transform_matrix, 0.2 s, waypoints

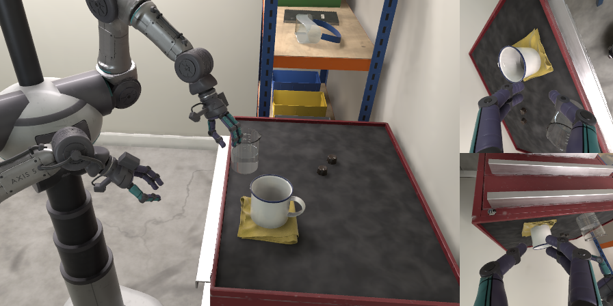R 364 69 1081, 31 66 -69, -83 54 14, 21, tips 0 -16 96, 8 16 97, -8 15 97. L 361 252 1110, 50 10 -86, -84 -17 -51, 28, tips 0 20 96, 8 -19 97, -8 -20 97. Camera 891 -208 1573, -62 54 -57, 65 76 1
right matrix: -0.462 -0.830 0.313 0.364 -0.526 0.540 0.657 0.069 -0.714 0.139 -0.686 1.081; gripper: 0.021; thumb: 0.000 -0.016 0.096; index: 0.008 0.016 0.097; middle: -0.008 0.015 0.097
left matrix: 0.195 -0.842 0.503 0.361 -0.981 -0.166 0.102 0.252 -0.002 -0.513 -0.858 1.110; gripper: 0.028; thumb: 0.000 0.020 0.096; index: 0.008 -0.019 0.097; middle: -0.008 -0.020 0.097

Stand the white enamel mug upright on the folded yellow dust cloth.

done
